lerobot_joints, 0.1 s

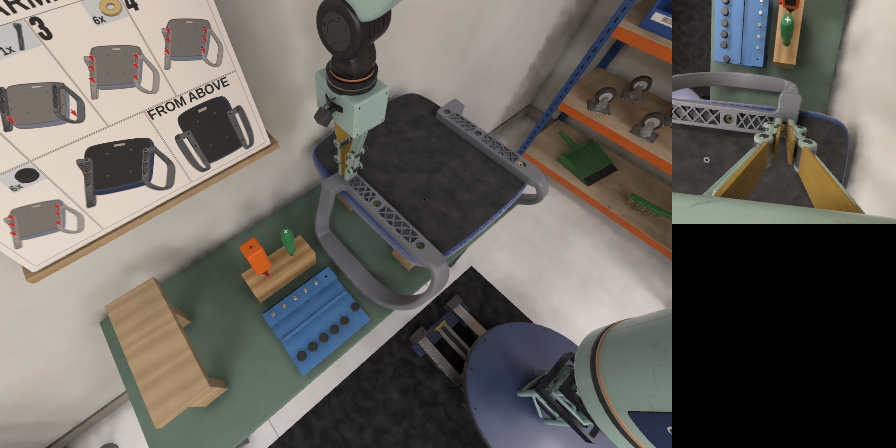R joints 77 48 100 0 32 104, 213 -780 253, 0 0 -100, -1 -100 0, 9. Torso joints 155. Base. Camera 544 -409 841, -31 -39 -87, -78 63 -1
{"j1.pos": 76.9, "j2.pos": 48.0, "j3.pos": 99.8, "j4.pos": 0.3, "j5.pos": 32.3, "j6.pos": 103.7, "grip.pos": 5, "t1.pos": 155.0, "forward.pos": 0.0, "left.pos": 0.0, "turn_left.pos": 0.0}

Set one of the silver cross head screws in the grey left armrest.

{"j1.pos": 76.9, "j2.pos": 48.1, "j3.pos": 99.8, "j4.pos": 0.3, "j5.pos": 32.2, "j6.pos": 103.7, "grip.pos": 14, "t1.pos": 155.0, "forward.pos": 0.1, "left.pos": -0.1, "turn_left.pos": 0.0}
